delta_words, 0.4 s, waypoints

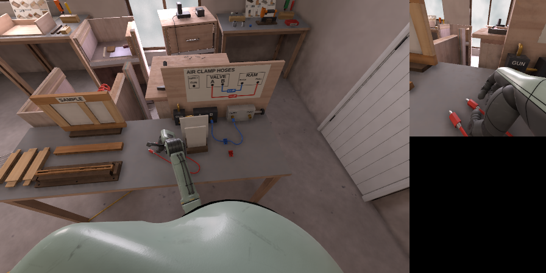R -260 774 519, -51 86 6, 4 -4 100, 15, tips 22 32 129, 23 80 131, 8 52 89, -13 48 79. Base. Head 28 53. Camera 1601, 0 80 60, 100 0 0

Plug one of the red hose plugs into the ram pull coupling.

R left 10 down 16 away 14 cw 1 open 1t500500500i500500500m500500500r500500500 B500500500
